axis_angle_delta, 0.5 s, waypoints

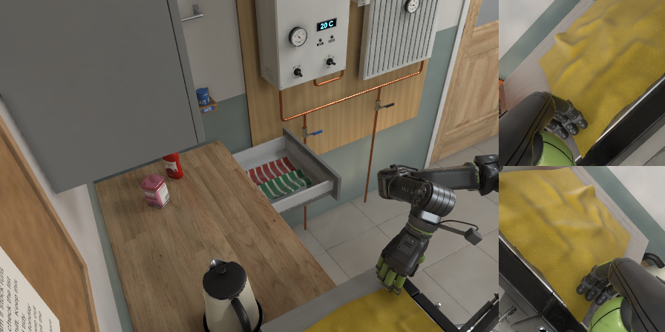R 511 -116 1165, -8 -2 -100, 97 24 -9, 46, tips 15 16 124, 21 78 125, 4 77 125, -13 79 122, -27 80 109. L 509 119 1163, -10 1 -99, -98 15 10, 47, tips 15 -16 124, 21 -77 126, 4 -78 125, -12 -79 122, -28 -81 109. Base. Camera 1021 258 2002, -29 -73 -62, -90 43 -9

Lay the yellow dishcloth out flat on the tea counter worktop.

right position: -0.1 0.3 -0.7; rotation: -0.01 0.00 -1.00 4.5; gripper: 4.7; thumb: 0.0 0.0 0.0; index: 0.0 0.0 0.0; middle: 0.0 0.1 0.0; ring: 0.0 0.0 0.0; little: 0.0 0.0 0.0
left position: 0.0 -0.3 -0.7; rotation: 0.02 -0.06 1.00 4.0; gripper: 4.7; thumb: 0.0 0.0 0.0; index: 0.0 0.0 0.0; middle: 0.0 0.0 0.0; ring: 0.0 0.0 0.0; little: 0.0 0.0 0.0
base: 0.0 0.0 0.0
